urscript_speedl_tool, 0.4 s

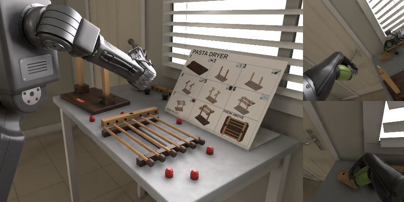R -58 302 1335, -38 70 61, 85 0 53, 5, tips 16 33 124, 17 60 125, 6 45 63, -10 43 56, -22 41 51. L -428 64 1276, 30 91 29, -66 42 -63, 0, tips 16 -44 124, 21 -52 126, 6 -45 63, -10 -43 56, -22 -42 51. Base. Camera 401, 0 33 95, 100 0 0

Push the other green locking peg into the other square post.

speedl(in_tool([0.075, -0.084, -0.145, 0.10, 0.03, -0.35]), a=5) # right
rq_move(255) # right
set_thumb([0.000, 0.000, 0.000]) # right
set_index([0.000, 0.000, 0.000]) # right
set_middle([0.000, 0.000, 0.000]) # right
set_ring([0.000, 0.000, 0.000]) # right
set_little([0.000, 0.000, 0.000]) # right
speedl(in_tool([0.000, 0.000, 0.000, 0.00, 0.00, 0.00]), a=5) # left
rq_move(255) # left
set_thumb([0.000, 0.000, 0.000]) # left
set_index([0.000, 0.000, 0.000]) # left
set_middle([0.000, 0.000, 0.000]) # left
set_ring([0.000, 0.000, 0.000]) # left
set_little([0.000, 0.000, 0.000]) # left
set_base([0.000, 0.000, 0.000])
